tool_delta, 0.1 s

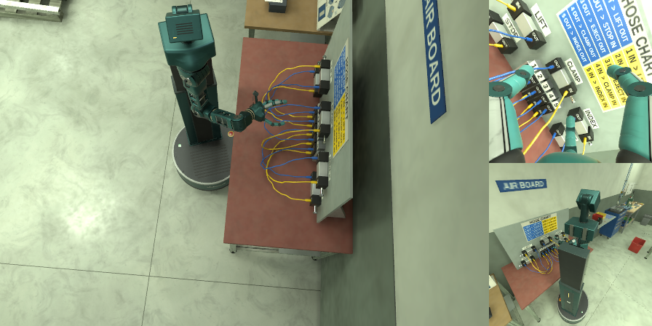R 228 1754 839, 97 11 20, 23 -50 -84, 128, tips 0 -72 153, 62 36 153, -62 36 153. Base. Camera 2122, 3 95 30, 100 -3 0

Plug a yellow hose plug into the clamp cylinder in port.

R505491490503505499520t500491500i510506499m489506499 B500500500
